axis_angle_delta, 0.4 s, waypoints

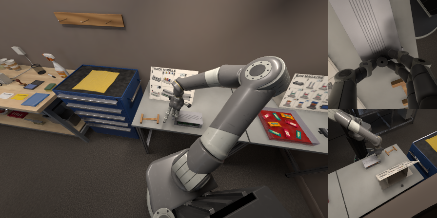R 481 -140 83, 0 0 -100, -62 79 0, 23, tips 0 -25 176, 30 22 179, 0 21 179, -30 124 157. Base. Camera 12 131 788, 59 -21 -78, -34 -94 0

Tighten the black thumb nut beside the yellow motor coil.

position: 0.3 -0.4 0.0; rotation: 0.00 0.00 -1.00 30.3; gripper: 0.4; thumb: 0.0 1.4 -0.5; index: 0.0 -1.3 -0.4; middle: 0.0 -1.4 -0.5; ring: 0.0 -0.5 0.4
base: 0.0 0.0 0.0
